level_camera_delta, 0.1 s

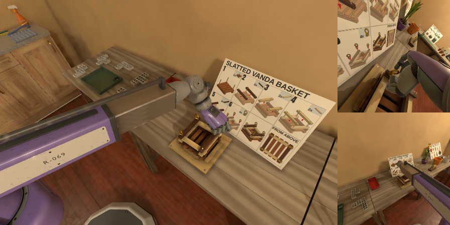R 121 605 438, -1 100 0, 75 1 -66, 7, tips 18 30 103, 17 69 105, 6 36 86, -9 31 78, -18 32 70. Base. Camera 1485, -10 73 68, 99 14 0

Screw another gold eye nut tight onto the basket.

R502499499500440500509t500493502i500504500m500500501r500500499l500500501 B500500500
